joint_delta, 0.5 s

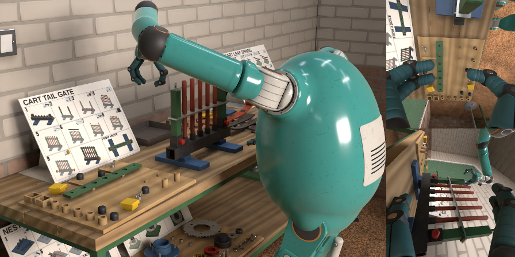R joints 69 80 -124 116 45 70 -10, 287 -174 961, 23 95 21, -23 -16 96, 126, tips 0 -75 146, 12 74 147, -12 74 147. L joints 113 69 -79 93 -67 99 -128, 460 225 1157, 0 -1 -100, -100 -4 0, 47, tips 0 33 130, 12 -31 131, -12 -31 130. Torso joints 483. Base. Camera -721 1568 1523, 58 -77 -28, -80 -60 -1

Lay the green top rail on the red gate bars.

Rt500500500i500500500m500500500 L404554462486435422392501t500500500i500499501m500501500
